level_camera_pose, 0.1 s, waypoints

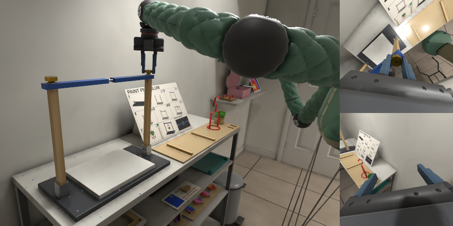R 548 58 1549, -94 34 -2, -15 -36 92, 110. L -78 86 862, 0 100 0, 100 0 0, 29. Base. Camera 465, 2 28 96, 100 -6 0
R637514637406534498485464592110 L480521465500600500600500500029 B500500500

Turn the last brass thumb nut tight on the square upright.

L480521465500600500589500454016
